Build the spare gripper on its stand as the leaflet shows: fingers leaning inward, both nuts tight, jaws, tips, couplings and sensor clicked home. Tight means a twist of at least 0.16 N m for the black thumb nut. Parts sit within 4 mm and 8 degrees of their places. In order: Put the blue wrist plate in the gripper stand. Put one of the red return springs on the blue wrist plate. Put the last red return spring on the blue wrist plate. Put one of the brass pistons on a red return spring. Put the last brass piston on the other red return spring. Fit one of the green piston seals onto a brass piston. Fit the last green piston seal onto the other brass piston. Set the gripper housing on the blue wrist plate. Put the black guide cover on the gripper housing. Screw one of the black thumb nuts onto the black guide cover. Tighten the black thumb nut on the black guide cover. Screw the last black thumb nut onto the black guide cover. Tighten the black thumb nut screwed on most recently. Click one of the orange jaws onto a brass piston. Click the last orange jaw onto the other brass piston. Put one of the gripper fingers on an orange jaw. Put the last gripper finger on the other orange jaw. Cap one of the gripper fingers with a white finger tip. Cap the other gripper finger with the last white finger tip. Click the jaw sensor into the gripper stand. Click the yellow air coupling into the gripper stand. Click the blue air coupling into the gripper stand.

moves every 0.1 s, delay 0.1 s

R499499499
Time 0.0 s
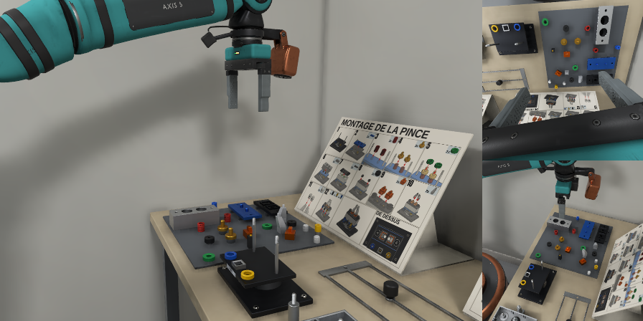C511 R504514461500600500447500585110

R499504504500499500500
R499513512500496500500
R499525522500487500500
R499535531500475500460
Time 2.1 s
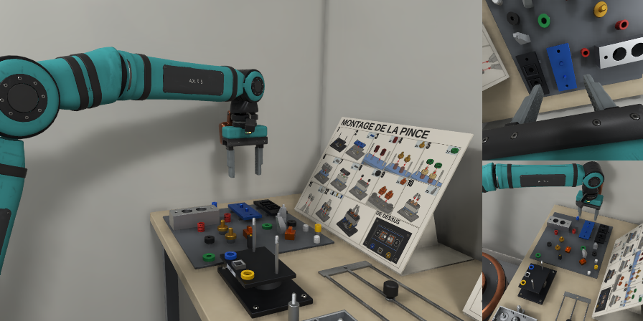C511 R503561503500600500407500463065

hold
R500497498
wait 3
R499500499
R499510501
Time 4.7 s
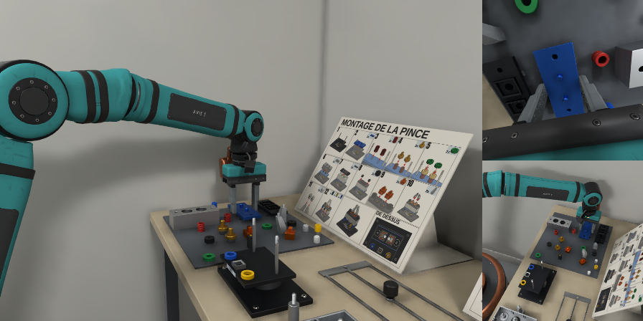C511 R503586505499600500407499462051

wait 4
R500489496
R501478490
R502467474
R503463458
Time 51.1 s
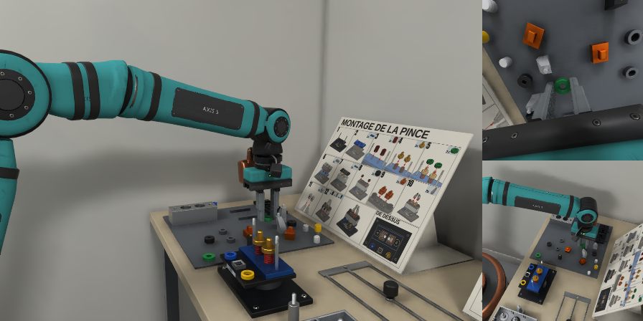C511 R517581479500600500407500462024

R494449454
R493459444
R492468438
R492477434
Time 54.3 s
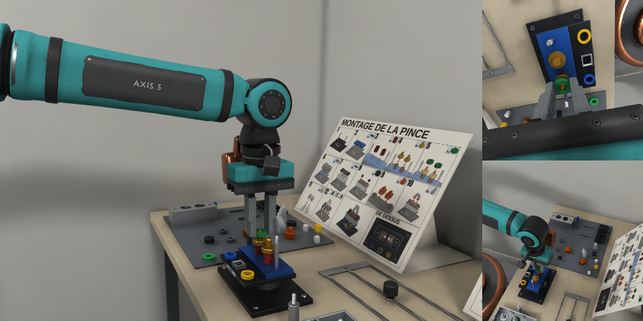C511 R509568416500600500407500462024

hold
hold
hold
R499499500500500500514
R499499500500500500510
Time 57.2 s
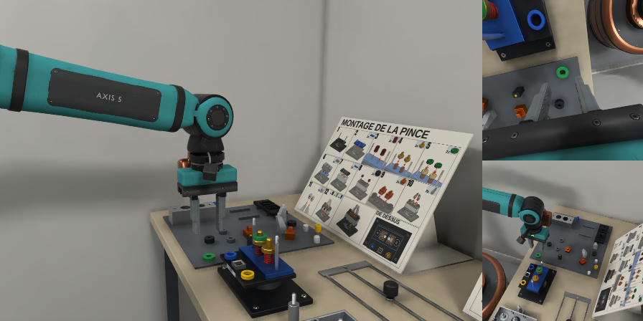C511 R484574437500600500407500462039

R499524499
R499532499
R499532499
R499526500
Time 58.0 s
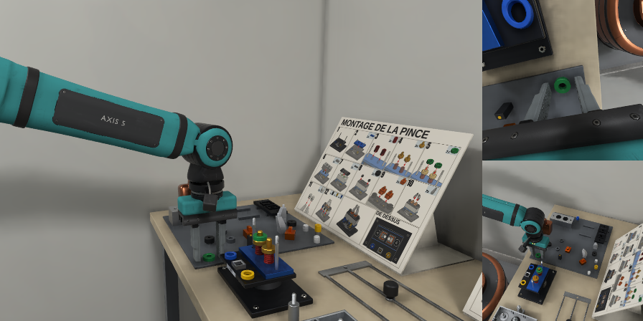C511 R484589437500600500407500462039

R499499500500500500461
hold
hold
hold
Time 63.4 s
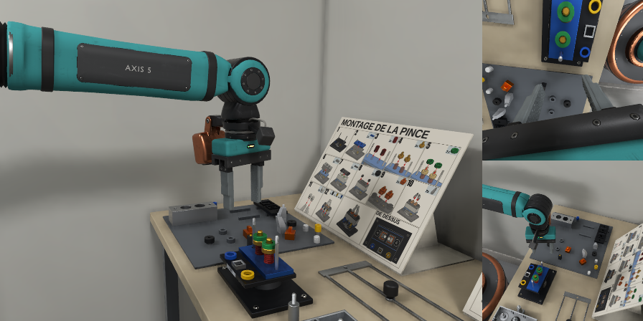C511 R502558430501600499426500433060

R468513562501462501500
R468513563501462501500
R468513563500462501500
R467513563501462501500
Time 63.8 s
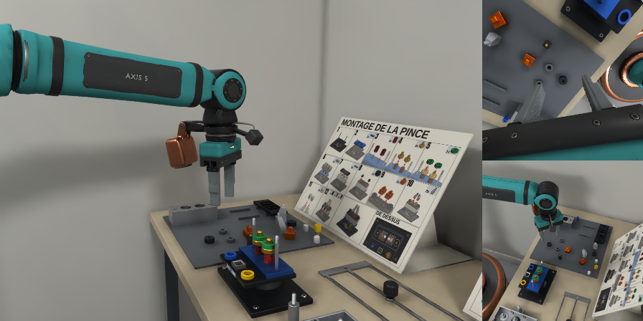C511 R490563454500600500468500405060

R467513562501462500500
R468513562501463500500
R468513562501468500500
R470514560501474501500
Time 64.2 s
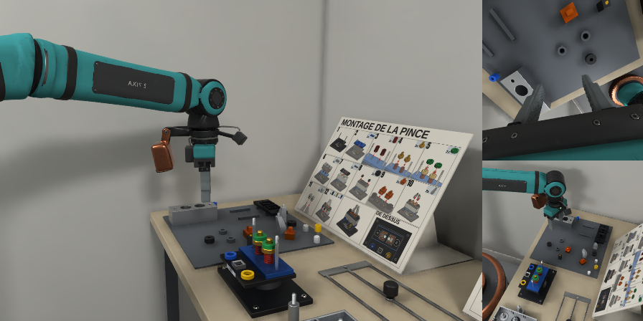C511 R479567476501600500512500401060

R475515548501483501500
R482515534
R489510519501496500500
hold
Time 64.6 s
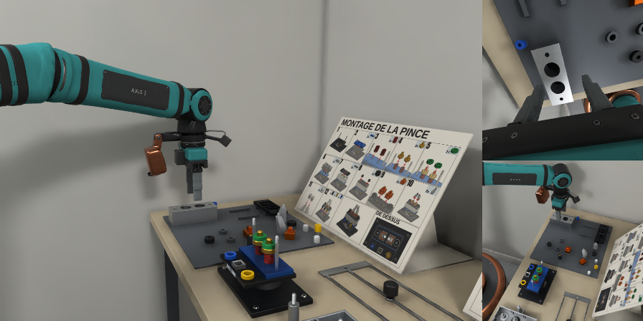C511 R471572493500600500534500406060

hold
hold
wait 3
R501499498
hold
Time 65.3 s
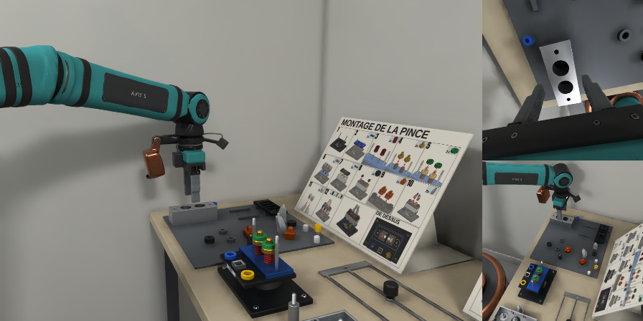C511 R469574496500600500536500407060

hold
hold
R500512498
R500525499499500500500
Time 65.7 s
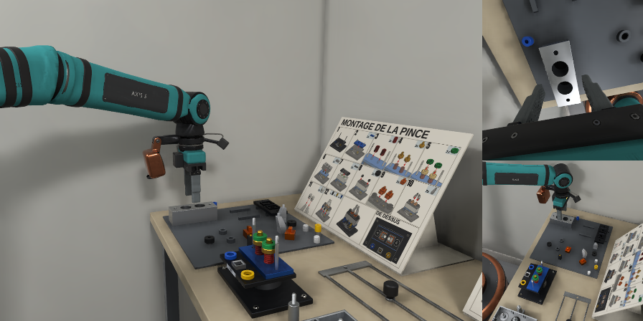C511 R469574496500600500536500407060

R500531499
R499528499
R499517498
hold
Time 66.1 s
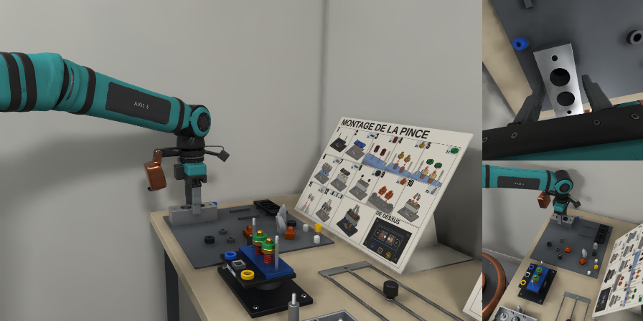C511 R469583496500600499536499407060

hold
R500499499
R500499499501500500460
R500499499501500500460
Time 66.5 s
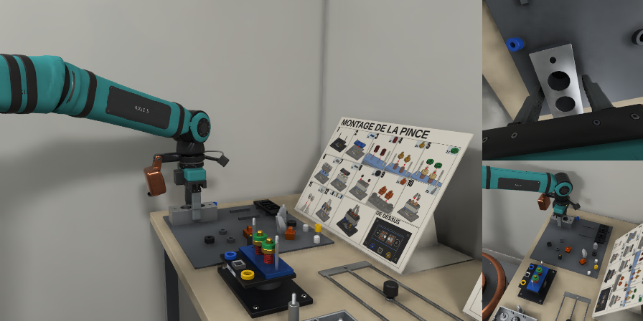C511 R469586496500600499536499407060

R500498499500500500460
R500498499500500500490
R500498499500500500490
R500498499500500500490
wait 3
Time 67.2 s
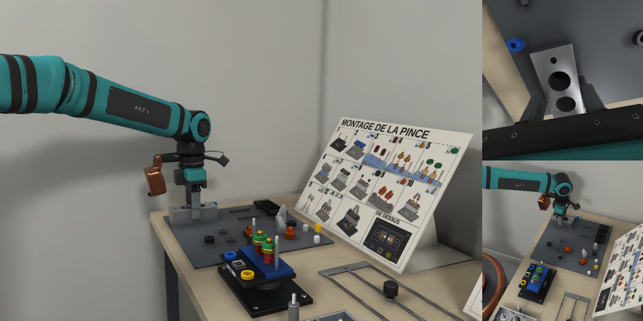C511 R469586496500600500537500407048

hold
R503490492500501500500
R507482484500502500500
R514474468500508500500
R520469456501514500500
R525468447500523500500
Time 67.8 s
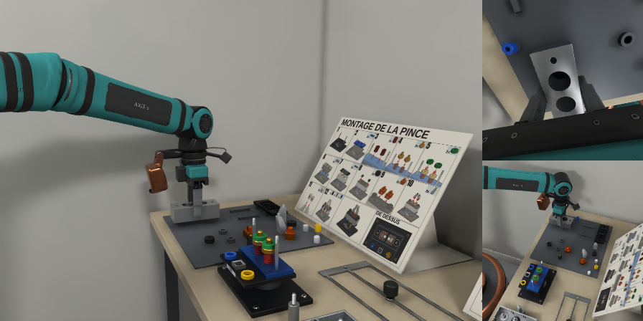C511 R471583493500600499535500406048

R528469443500529500500
R529470442500534500500
R529471442500536500500
R528471442500537500500
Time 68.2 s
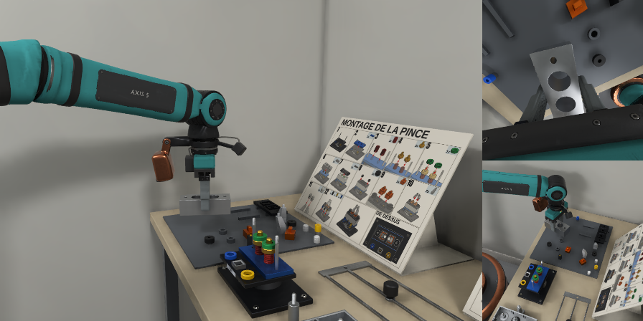C511 R481572473499600500503500400048

R528471442499537499500
R528471442499537499500
R528471442499537499500
R529471442500537500500
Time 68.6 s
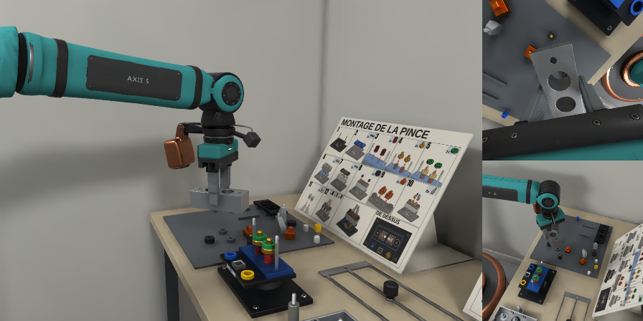C511 R490563453500600500460500408048

R529471442500537500500
R529472441500536500500
R529476441499535499500
R529483440499530499500
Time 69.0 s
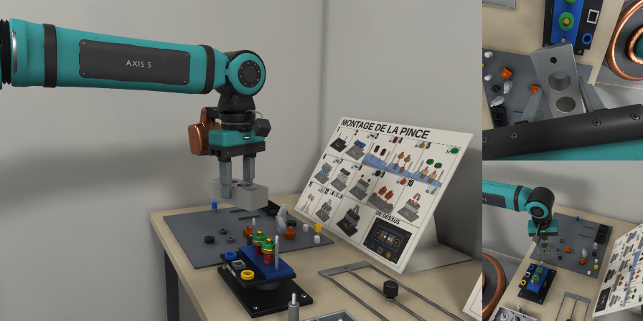C511 R500553434499600501425500434048

R528493443499524500500
R521505456499516500500
R513514472
R505515487
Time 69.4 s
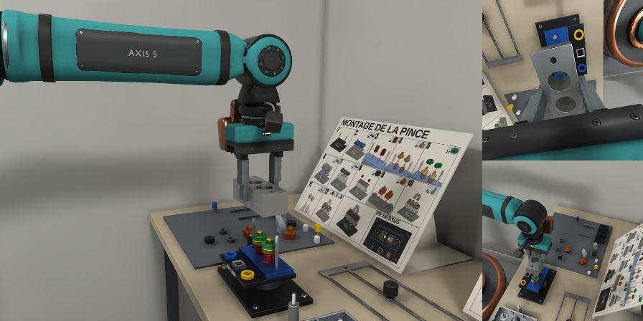C511 R510551415499600501408500460048

R502511495
R500505499
R499502500
hold
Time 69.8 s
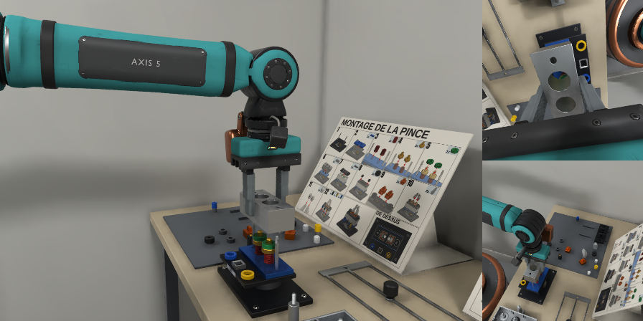C511 R511556411500600500407500462048

hold
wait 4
R498498501
hold
hold
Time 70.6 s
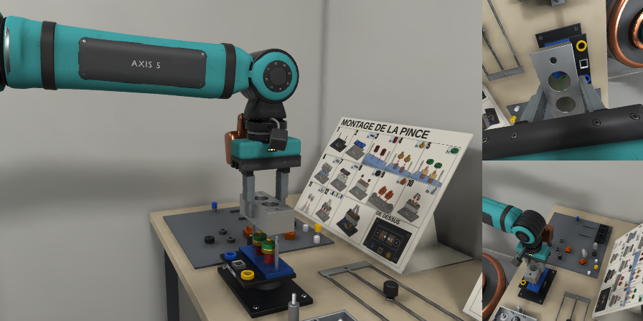C511 R511556411500600500407500462048

hold
hold
R499502500500501500500
R499507500
R499513500
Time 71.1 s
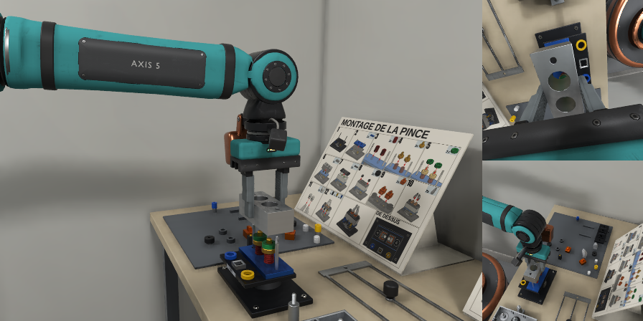C511 R511556412500600500407500462048

R499516500
R499517500
R499517500
R498519500
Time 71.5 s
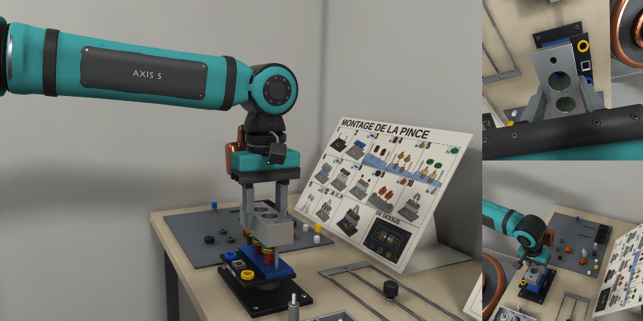C511 R511562412500600500407500463048

R499519500
R499520499
R499517499
R499511499
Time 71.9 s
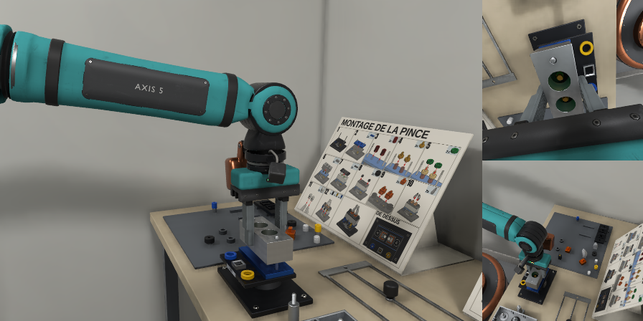C511 R511570412499600500407499463048

R498504500
hold
hold
R499499500500500500514
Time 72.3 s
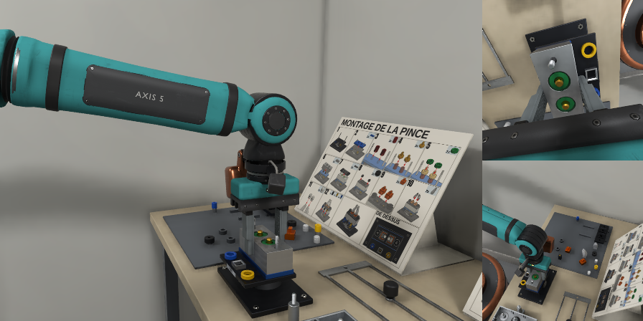C511 R511573412500600500407500463048

R499499500500500500508
hold
hold
hold
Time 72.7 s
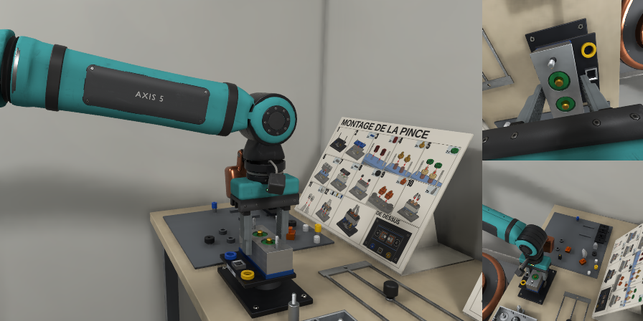C511 R511573412500600500407500463056

hold
R499487500
R499472501
R500455507
R500447516
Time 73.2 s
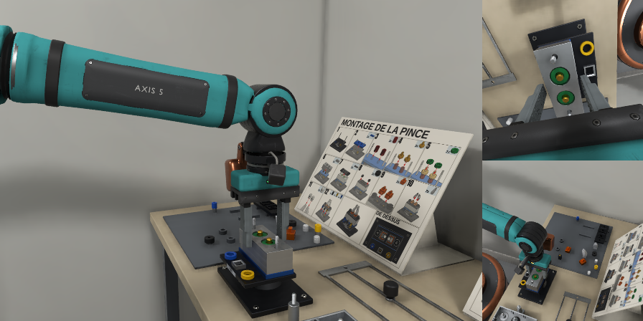C511 R511568412500600500407500463056

R502453534
R504466550500500500505
R505483563
R506495568
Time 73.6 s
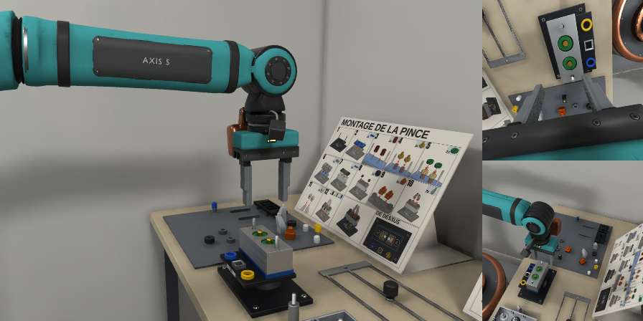C511 R512553424500600500407500463061

R505504570
R505510570
R505514569
R505515569
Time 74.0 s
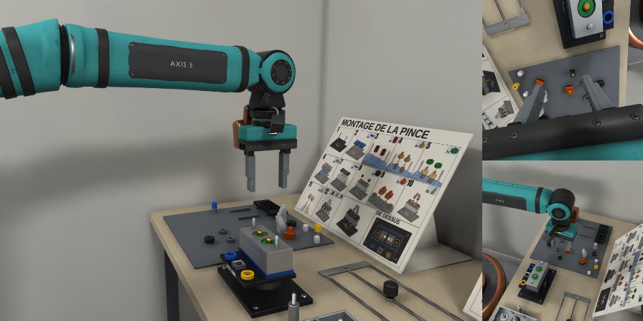C511 R515554448500600499407500463061

R505517568
R505518569
R506518568
R506518568
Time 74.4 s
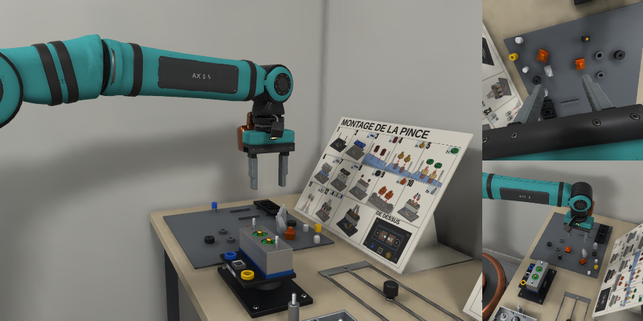C511 R517560471500600499407500463061

R506518568
R505518568
R505518567
R505518563
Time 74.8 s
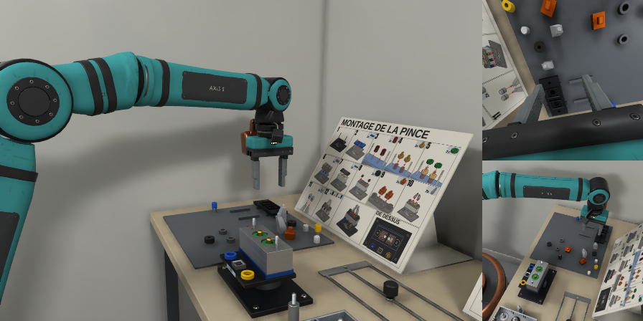C511 R519567495500600499407500463061

R505518551
R503517536
R501511519
R500505508
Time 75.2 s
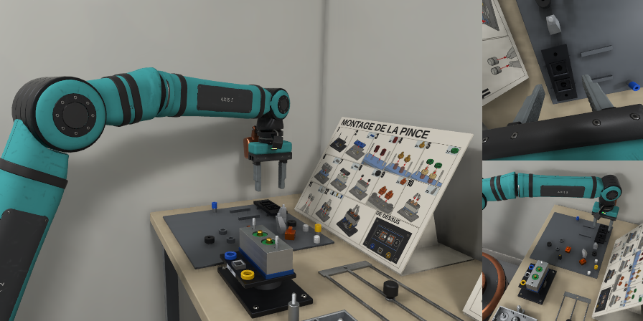C511 R521573512500600499407500463061

hold
hold
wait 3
R500498497
hold
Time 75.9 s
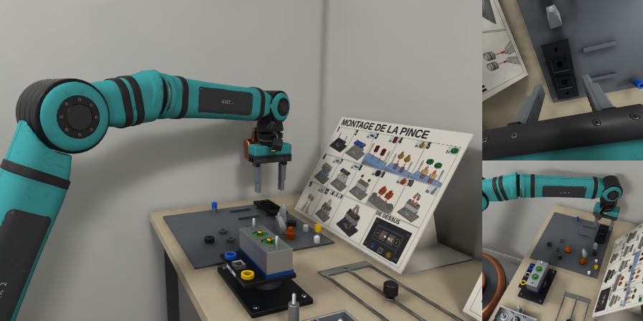C511 R521574513500600500407500463061

hold
hold
hold
R500507499
R500516499
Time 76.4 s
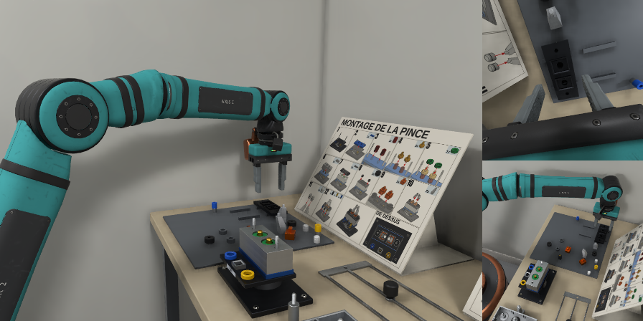C511 R521574513500600500407500463061

R500525499
R500528499
R500525499
R500518499
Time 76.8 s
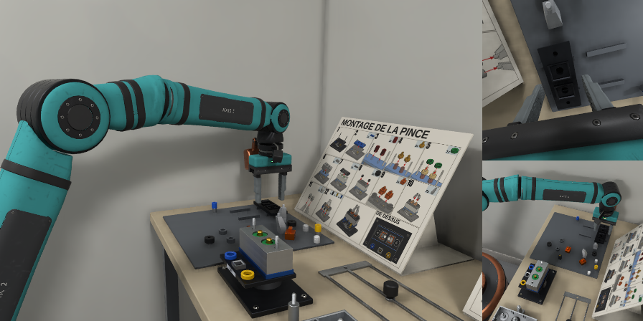C511 R521583513500600500407500463061

R500510499
hold
hold
hold
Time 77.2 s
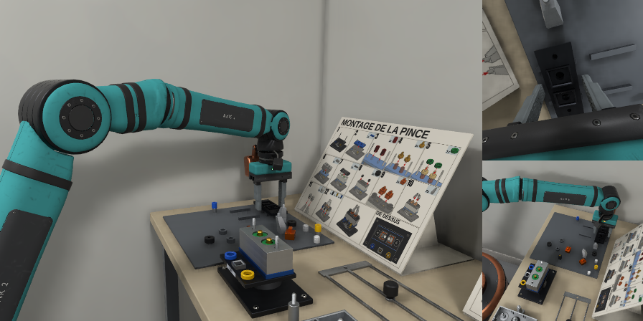C511 R521587513500600500407500463061

R499498498500500500460
R499498498500500500460
R499498499501500500460
R500498499501500500490
R500499499500500500490
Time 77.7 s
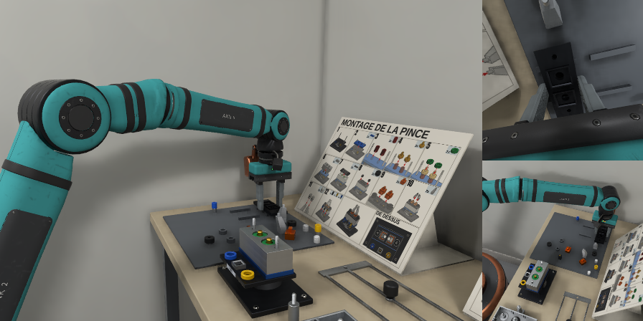C511 R521587513500600500407500463047

R500499499500500500490
hold
hold
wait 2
R500488497
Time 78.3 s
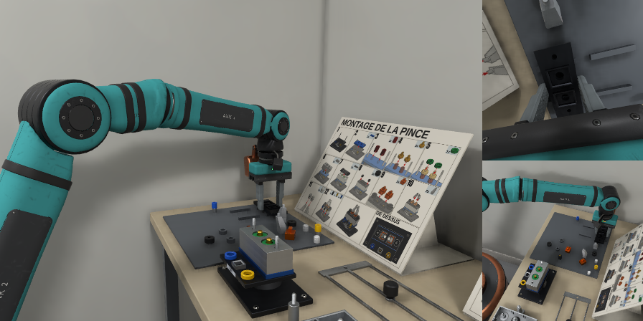C511 R521587513500600500407500463047

R499476494
R498462483
R497454471
R496455457
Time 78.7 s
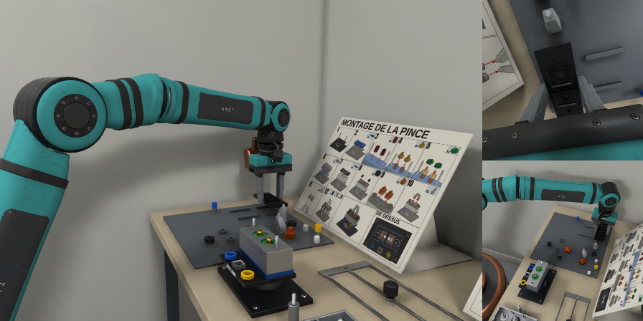C511 R521579510500600500407500463047

R495460448
R494469440
R493475437
R493481434
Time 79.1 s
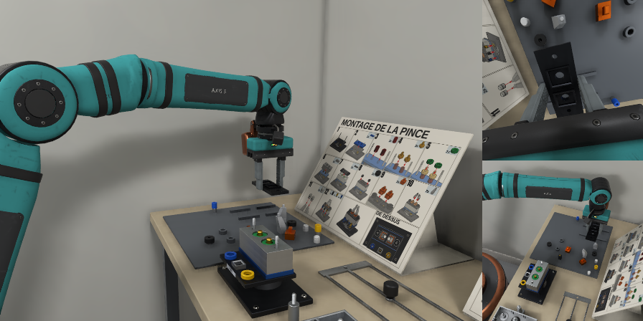C511 R519567495500600501407500463047

R493484434
R493487433
R494489433
R493491433
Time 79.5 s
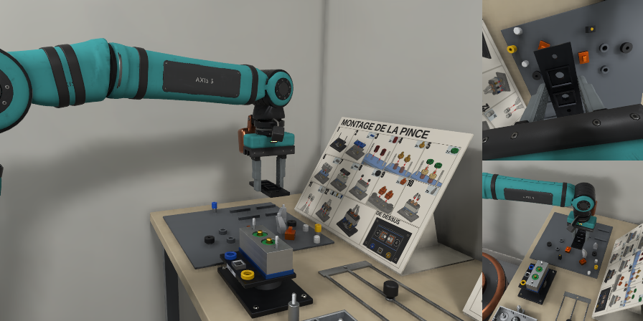C511 R517561470500600501407500463047

R493491433
R493491432
R493491432
R493492432
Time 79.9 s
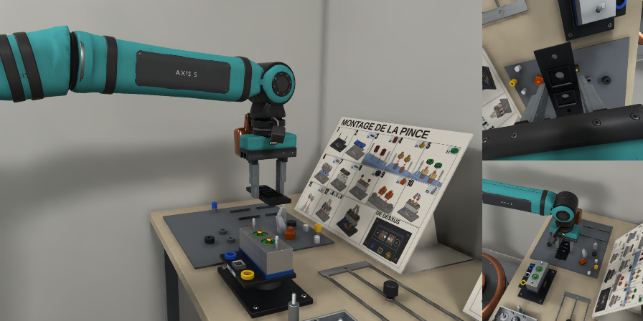C511 R515559447500600501407500463047

R493492433
R493492434
R493493437
R495498448
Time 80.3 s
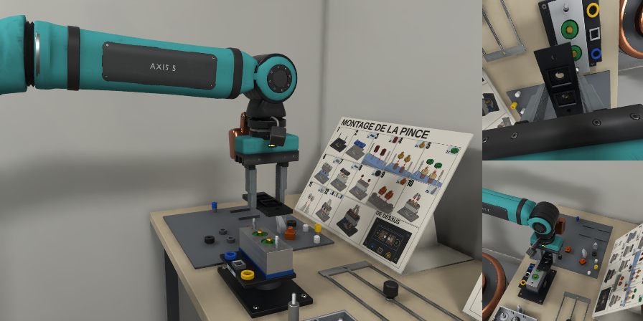C511 R512557424500600501407500463047

R496503461
R498506478
R499506490
R499504497
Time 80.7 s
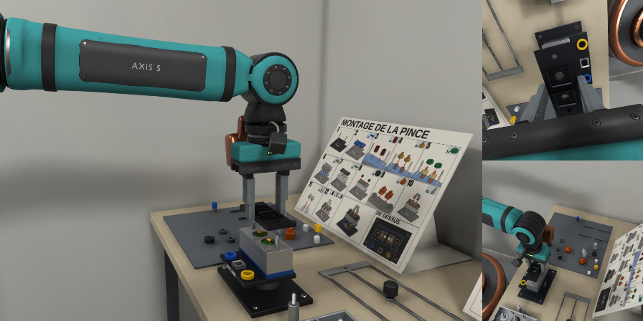C511 R511558412500600501407500463047

R499502500
hold
R499499500
R499499500
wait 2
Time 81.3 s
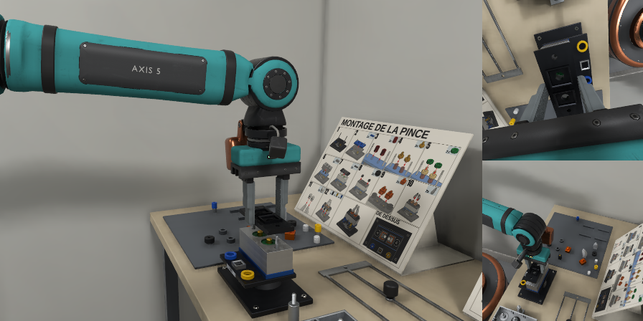C511 R511559411500600500407500463047

hold
hold
R498499501
hold
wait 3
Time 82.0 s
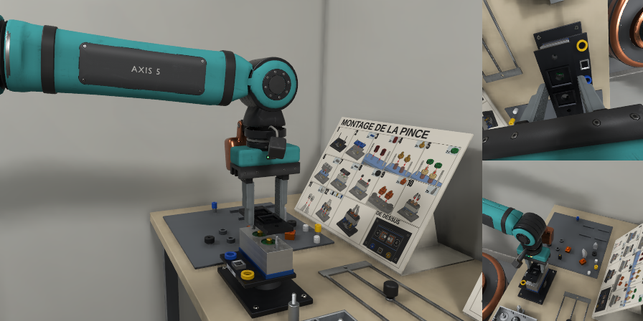C511 R511559412500600500407500463047

R499503500
R499507500
R499511500
R499512499
R499514499
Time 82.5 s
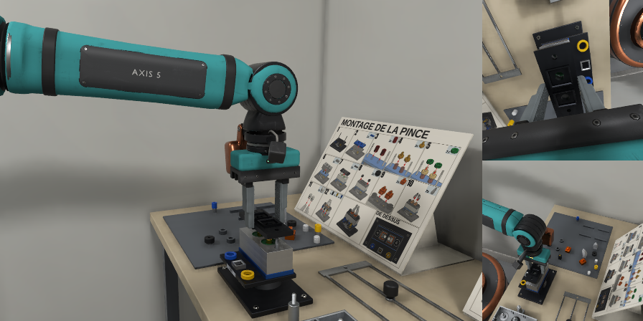C511 R511561412500600500407500463047

R499513500
R499509500
R499504500
hold
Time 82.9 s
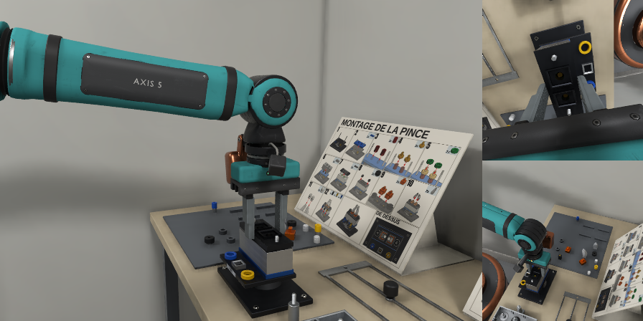C511 R511566412500600500407500463047

hold
R499499500500500500514
R499499500500500500509
hold
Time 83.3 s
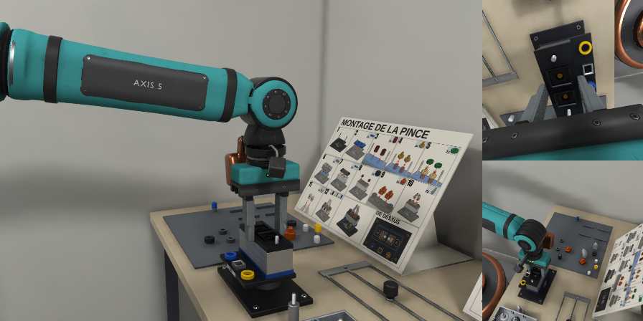C511 R511567412500600500407500463056

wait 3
R499487501
R501476505500499500500
R506472523500494500500
R512478542500489500480
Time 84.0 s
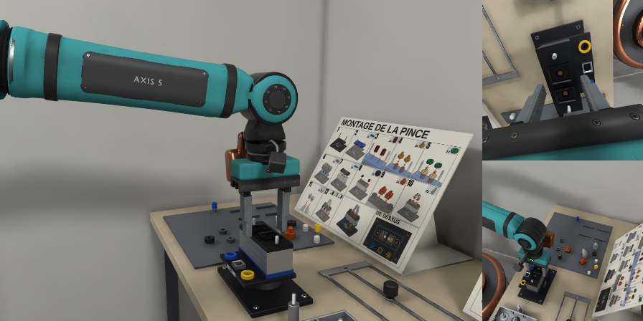C511 R511563412500600500407500463056

R517490557500482500500
R518501564500476500500
R518508566500473500500
R518511566500471500500
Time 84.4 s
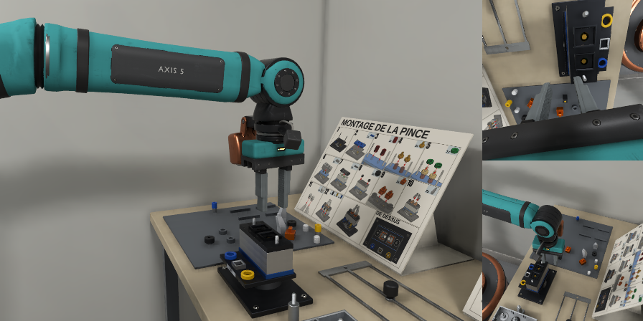C511 R517559429500600500416500446036

R519512566501471500500
R519512566501471500500
R519512565501471500500
R518513565501472499500
